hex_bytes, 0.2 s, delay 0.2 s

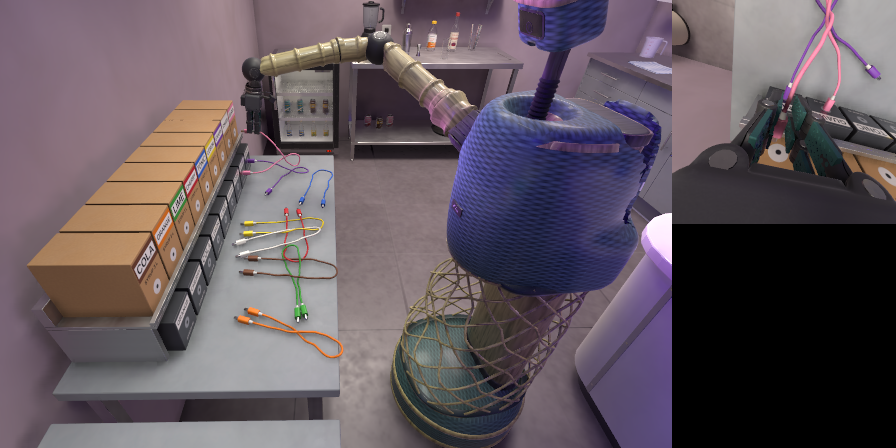R -335 595 1417, -13 99 0, 1 0 -100, 15. Base. Camera 1637, 0 61 79, 100 -1 0

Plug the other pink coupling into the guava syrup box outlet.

7CF819808800800800FFF800800800
